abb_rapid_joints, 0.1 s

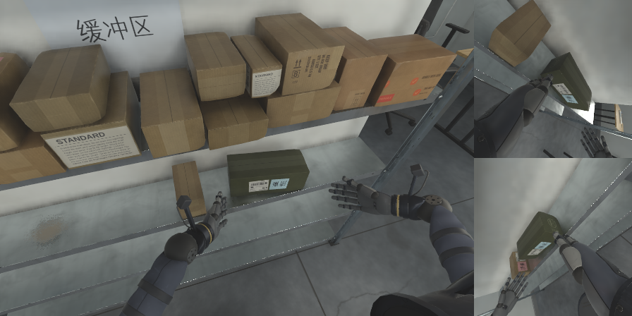R joints -16 37 25 77 106 -71 28, 404 -420 942, 22 97 -9, 74 -22 -64, 29, tips 56 104 74, 27 144 97, 5 153 102, -17 145 97, -40 123 85. L joints 6 7 -42 94 25 -35 101, 456 -134 935, 9 -99 -13, -75 -15 64, 29, tips 55 -104 74, 26 -142 99, 5 -153 102, -18 -145 97, -40 -124 85. Torso joints 839. Head -16 48. Camera 125 -22 1548, 64 -19 -75, -28 -96 0
T_ROB_R: MoveAbsJ [-16.2,37.0,25.1,76.9,105.6,-71.5,28.2], vmax, fine, tool0;
T_ROB_R: g_MoveTo 29.1;
T_ROB_R: Set_thumb [55.5,104.2,74.1];
T_ROB_R: Set_index [26.9,143.6,96.9];
T_ROB_R: Set_middle [4.5,153.1,102.4];
T_ROB_R: Set_ring [-17.4,144.9,97.4];
T_ROB_R: Set_little [-40.0,123.0,85.2];
T_ROB_L: MoveAbsJ [6.1,6.9,-42.2,94.3,25.5,-35.2,101.3], vmax, fine, tool0;
T_ROB_L: g_MoveTo 28.6;
T_ROB_L: Set_thumb [55.4,-103.7,74.0];
T_ROB_L: Set_index [26.4,-141.7,99.3];
T_ROB_L: Set_middle [4.7,-153.0,101.9];
T_ROB_L: Set_ring [-17.7,-144.7,97.2];
T_ROB_L: Set_little [-39.9,-123.7,84.5];
Set_torso [839.2];
Set_head [-16.2,48.3];

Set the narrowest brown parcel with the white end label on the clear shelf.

T_ROB_R: g_MoveTo 29.0;
T_ROB_R: Set_thumb [55.7,104.5,74.3];
T_ROB_R: Set_index [26.9,143.6,96.8];
T_ROB_R: Set_middle [4.6,153.2,102.2];
T_ROB_R: Set_ring [-17.3,145.0,97.3];
T_ROB_R: Set_little [-40.0,122.5,85.2];
T_ROB_L: g_MoveTo 28.4;
T_ROB_L: Set_thumb [55.5,-103.7,74.1];
T_ROB_L: Set_index [26.9,-143.6,96.1];
T_ROB_L: Set_middle [4.6,-153.2,101.7];
T_ROB_L: Set_ring [-17.6,-144.7,97.2];
T_ROB_L: Set_little [-39.9,-125.3,83.1];
Set_head [-16.0,48.0];
